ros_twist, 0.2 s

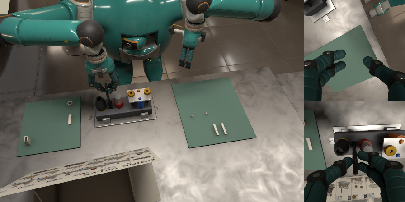R 451 -157 167, 2 2 -100, -3 100 2, 7, tips 0 -12 146, 12 13 146, -12 12 147. L 387 151 196, 0 0 -100, -86 52 0, 30, tips 0 24 145, 12 -23 146, -12 -23 147. Base. Camera 979 -81 821, -56 9 -82, 16 99 1

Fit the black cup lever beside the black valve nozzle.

right_twist: {linear: {x: 0.000, y: 0.001, z: 0.026}, angular: {x: 0.00, y: 0.00, z: 0.00}}
right_gripper: {position: 0.020}
right_thumb: {thumb_x: 0.000, thumb_y: -0.041, thumb_z: 0.000}
right_index: {index_x: 0.000, index_y: 0.033, index_z: 0.000}
right_middle: {middle_x: 0.000, middle_y: 0.032, middle_z: 0.000}
left_twist: {linear: {x: 0.000, y: 0.000, z: 0.000}, angular: {x: 0.00, y: 0.00, z: 0.00}}
left_gripper: {position: 0.030}
left_thumb: {thumb_x: 0.000, thumb_y: 0.000, thumb_z: 0.000}
left_index: {index_x: 0.000, index_y: 0.000, index_z: 0.000}
left_middle: {middle_x: 0.000, middle_y: 0.000, middle_z: 0.000}
cmd_vel: {linear: {x: 0.000, y: 0.000}, angular: {z: 0.00}}
